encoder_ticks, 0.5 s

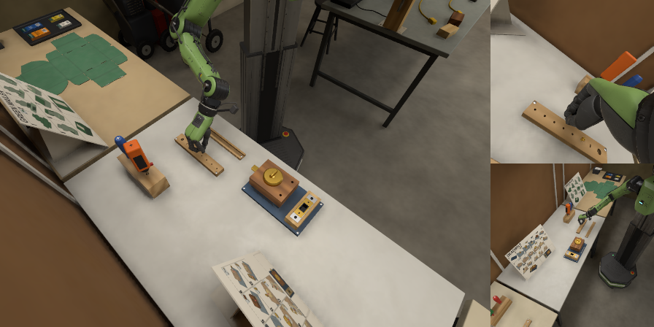R joints -17 41 106 -73 78, 374 -452 80, 3 -4 -100, 51 -86 5, 0, tips 15 40 124, 24 49 125, 6 54 126, -10 40 62. Torso joints 877. Base. Camera 928 -480 806, -51 18 -84, 32 95 1
1852,2516,3252,1218,2933,0,15,40,124,24,49,125,6,54,126,-10,40,62,877,0,0,2048

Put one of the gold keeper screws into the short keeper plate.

2015,2434,3233,1148,2747,0,14,43,123,24,49,126,6,51,125,-10,40,63,877,0,0,2048
